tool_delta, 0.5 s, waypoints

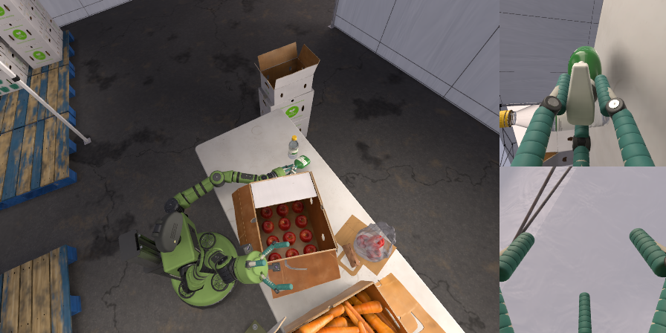R 17 642 95, 71 -71 -4, 35 30 89, 102. L 150 1368 780, 85 21 48, 13 80 -59, 30. Camera 1455, -8 86 51, 100 10 0

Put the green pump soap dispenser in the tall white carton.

R500499500500500500501 L474515526516495505470
